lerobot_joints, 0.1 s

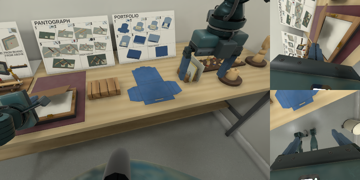R joints -33 133 45 114 -57 79 -131, 392 -234 257, 0 0 -100, 0 -100 0, 110. L joints 94 77 -122 136 3 -68 13, 465 333 126, 86 21 -46, -44 -12 -89, 2. Torso joints 341. Base. Camera 110 -8 489, 71 -7 -70, -10 -99 0
{"right_j1.pos": -33.3, "right_j2.pos": 133.0, "right_j3.pos": 45.1, "right_j4.pos": 113.8, "right_j5.pos": -56.7, "right_j6.pos": 79.0, "right_j7.pos": -131.4, "right_grip.pos": 100, "left_j1.pos": 94.3, "left_j2.pos": 77.2, "left_j3.pos": -121.8, "left_j4.pos": 135.7, "left_j5.pos": 2.8, "left_j6.pos": -68.4, "left_j7.pos": 12.5, "left_grip.pos": 2, "t1.pos": 340.9, "forward.pos": 0.0, "left.pos": 0.0, "turn_left.pos": 0.0}

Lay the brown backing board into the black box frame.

{"right_j1.pos": -33.5, "right_j2.pos": 133.0, "right_j3.pos": 45.1, "right_j4.pos": 113.8, "right_j5.pos": -56.8, "right_j6.pos": 79.0, "right_j7.pos": -131.4, "right_grip.pos": 100, "left_j1.pos": 90.3, "left_j2.pos": 81.3, "left_j3.pos": -123.3, "left_j4.pos": 135.1, "left_j5.pos": -8.0, "left_j6.pos": -62.9, "left_j7.pos": 12.1, "left_grip.pos": 0, "t1.pos": 341.0, "forward.pos": -0.1, "left.pos": 0.2, "turn_left.pos": 0.0}
